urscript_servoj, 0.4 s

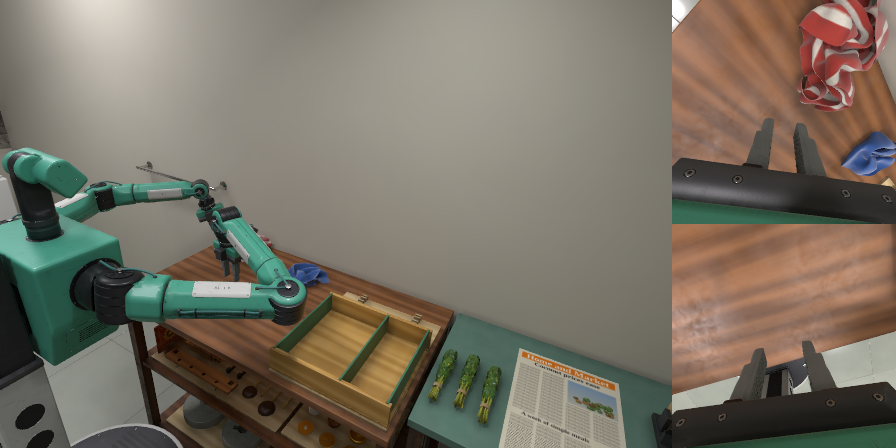R joints 81 56 -67 127 -85 105 -101, 451 -241 201, 0 0 -100, -15 -99 0, 40. L joints 89 28 -87 74 -90 74 -97, 749 116 149, 19 -24 -95, 57 -76 31, 23. Torso joints 601. Base. Camera -362 -1069 912, 80 43 -41, 50 -87 5
servoj([1.4174, 0.9734, -1.1745, 2.2126, -1.4838, 1.8338, -1.7554]) # right
rq_move(161) # right
servoj([1.5522, 0.4856, -1.5150, 1.2868, -1.5671, 1.2958, -1.6960]) # left
rq_move(201) # left
set_torso([0.601])
set_base([0.000, 0.000, 0.0000])

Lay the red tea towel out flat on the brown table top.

servoj([1.4175, 0.9739, -1.1740, 2.2137, -1.4829, 1.8334, -1.7546]) # right
servoj([1.4798, 0.3726, -1.5231, 1.0951, -1.6063, 1.1914, -1.7189]) # left
rq_move(194) # left
set_base([0.000, 0.000, -0.0001])
